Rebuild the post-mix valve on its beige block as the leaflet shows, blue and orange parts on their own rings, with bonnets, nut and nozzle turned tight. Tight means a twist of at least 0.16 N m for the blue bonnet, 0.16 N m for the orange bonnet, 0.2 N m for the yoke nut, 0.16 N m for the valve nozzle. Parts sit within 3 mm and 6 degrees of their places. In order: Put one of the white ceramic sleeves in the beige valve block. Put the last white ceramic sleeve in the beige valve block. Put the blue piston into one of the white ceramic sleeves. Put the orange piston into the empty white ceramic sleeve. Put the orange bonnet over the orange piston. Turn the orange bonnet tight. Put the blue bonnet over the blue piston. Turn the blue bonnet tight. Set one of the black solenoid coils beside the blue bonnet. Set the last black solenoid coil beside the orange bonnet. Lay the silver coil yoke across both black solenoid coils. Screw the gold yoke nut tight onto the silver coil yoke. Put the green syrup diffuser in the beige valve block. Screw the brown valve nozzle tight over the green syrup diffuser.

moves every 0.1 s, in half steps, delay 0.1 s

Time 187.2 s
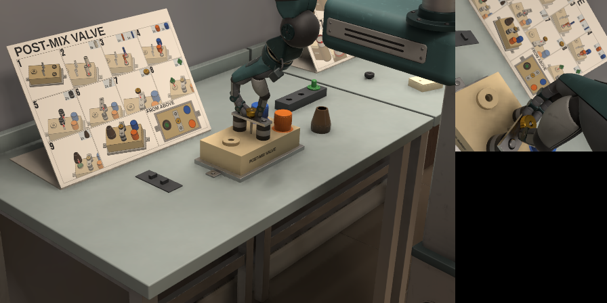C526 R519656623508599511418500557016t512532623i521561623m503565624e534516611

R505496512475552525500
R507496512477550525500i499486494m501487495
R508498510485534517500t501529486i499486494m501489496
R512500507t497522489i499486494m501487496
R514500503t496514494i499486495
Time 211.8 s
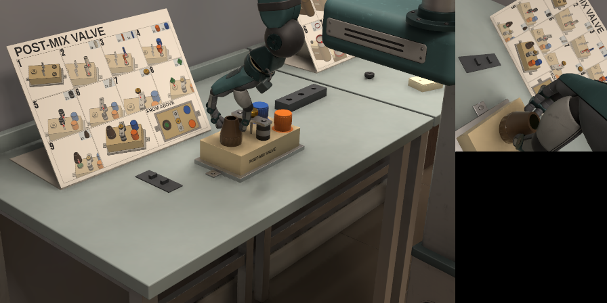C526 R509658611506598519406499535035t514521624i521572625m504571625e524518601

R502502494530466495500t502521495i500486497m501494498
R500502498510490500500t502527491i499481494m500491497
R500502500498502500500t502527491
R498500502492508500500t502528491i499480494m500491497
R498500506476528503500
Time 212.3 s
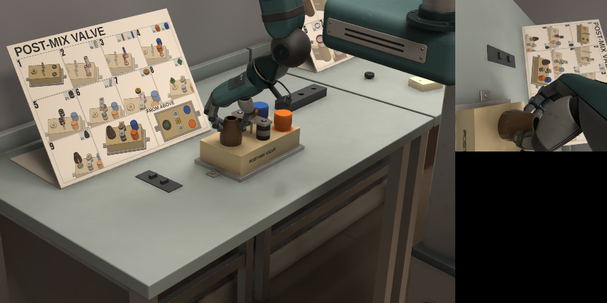C526 R509658611503591540400500508029t515525624i521570625m504569624e522522600

R498498510462548508500
R498498510457560514500i499482495
R500498510459562518500
R502500510461564520500
R504500510463564524500
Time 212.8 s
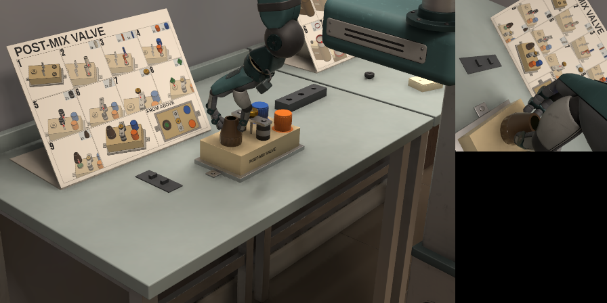C526 R508658611504599510411499546029t513525624i521568625m504569624e525518602

R508500508467564530500
R510502508471560531500t508528491
R508504506481538521500
hold
Rt511528491i499485495
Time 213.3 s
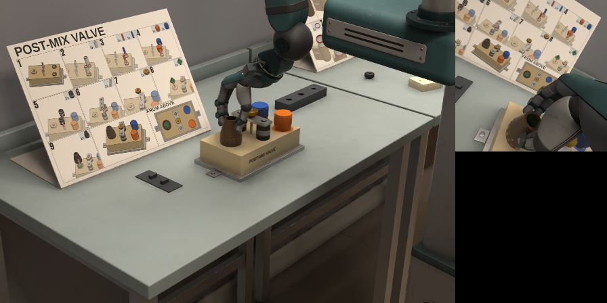C526 R508658611480597487443499582028t509525623i521567625m504570624e527520606

R504504502498502500500
hold
hold
R502502502504492494500t509522494i499489496m500492498
R502502502507482488500t503507499i499496499m500497500
R500502500509478486500t499499500i500501500m500501500
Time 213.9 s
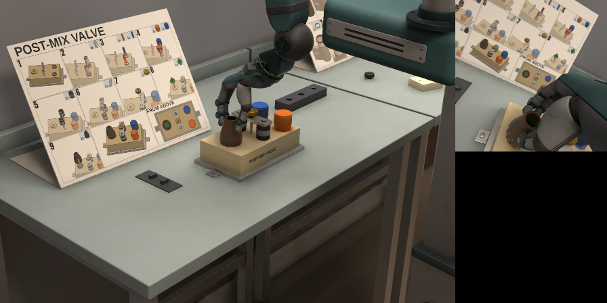C526 R508658612481597488442499582028t510525624i522567625m504571624e527520605

R500502500509478488500t498497500i500503500m500504500
R502502500506486492500t498497500i500503500m500504500
hold
Rm500498500
hold
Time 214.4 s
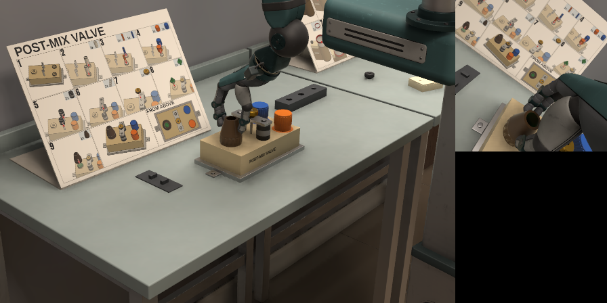C526 R509658612492599492432500573036t510521624i522571625m504574625e527518605

R500500498504494498500i500499500m500497500
R498500496515472487500
R496502494529446479500
R496502490543428474500
R497502488549424476500t505502500i499499500m500501501
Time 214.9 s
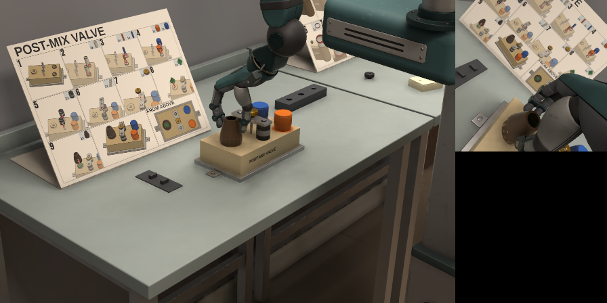C526 R509658612500600501419499558036t510521624i522571625m504572625e526518603

R501502488549430482500t506506499i499497499m500499500
R504504490546442490500t505511499i499494499m500498500
R502504494528466495500t503520495i499487497m500494498
R500502498508490500500t502527492i499481495m500492497
R498500502498504500500t501527491i499481494m501492497
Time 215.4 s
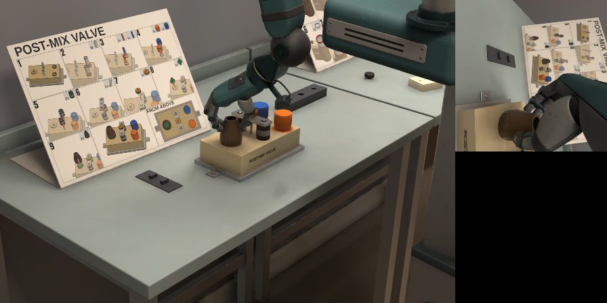C526 R509658611503591541400500508031t515524624i521570625m504570625e522522600

R498500502492510502500t501528491i499480494m501491497
R496500506476528505500t500527491
R496498510462548508500
R499498512457558512500
R501498512459562516500
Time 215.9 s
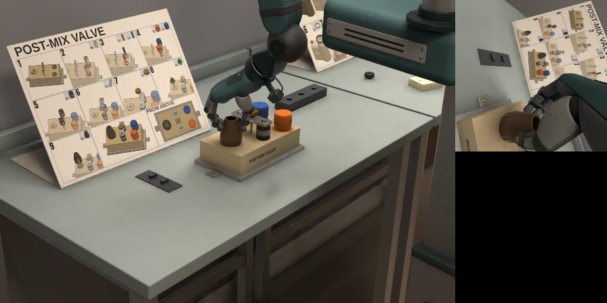C526 R509658610506596526403500526029t511525624i521568625m504570624e523519601

R503500514461564522500t507528491i499484495
R507500516463566526500
R509502514465566530500t511528491
R511502511468562532500
R508504510479542521500t515527491m499489497
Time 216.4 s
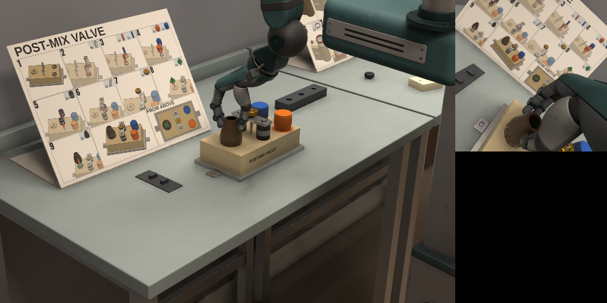C526 R508658611491599493431499572027t505526623i522565625m505571624e526519604

R508504508
Rt519527492m499488497
hold
R506504508500502500500t515520495i498490497m500490498
R504504506502494494500t505507499i499497499m500497499
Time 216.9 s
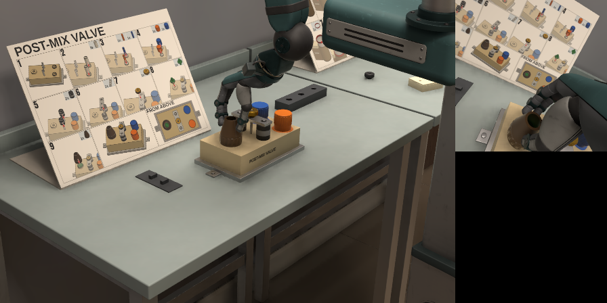C526 R508657611480597487444500583026t503527622i523565625m504572625e526520605

R504504506506486490500t494500499i500501500m500501500
R504504506509480488500t494497499i500503500m500503500
R502504504509480488500t495497499i500504500m500504500
R502502502506486492500
Rm500499500
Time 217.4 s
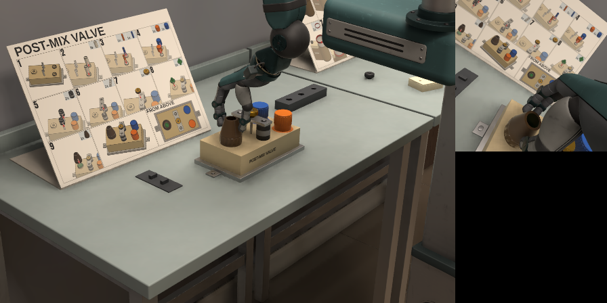C526 R509658612490599491433500574034t504523623i523569625m505575625e527519605

Rm500496500
hold
R500498500
R500488500
R500474500t502492500i499506500m500506500
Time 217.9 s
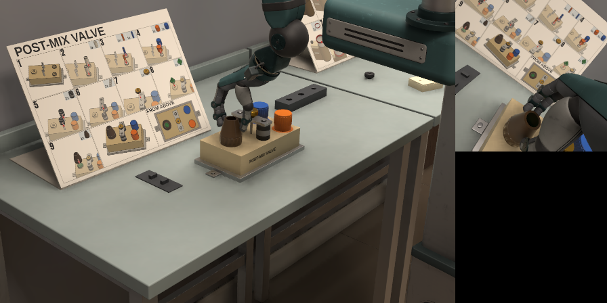C526 R509658612491599492431500573034t503522622i523570625m505573625e527518605

R500456500502498500500t506482501i499518500m500517500
R502444498504494498500t508484502i499517501
R508430494506488494500t508490501
R511424489508482492500t506496501
R513426487510482492500
